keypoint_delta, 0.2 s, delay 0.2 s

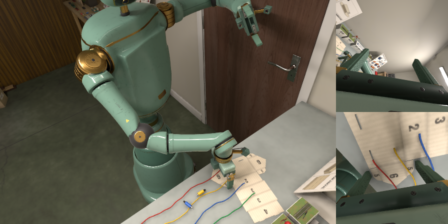R 112 865 519, 1 100 0, 30 0 -96, 110. L 262 394 808, -2 0 -100, -37 -93 1, 110. Base. Camera 1737, -9 68 73, 99 13 0

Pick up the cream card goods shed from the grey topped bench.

R500504499503500491497501508 L501500499500501500500501500 B500500500
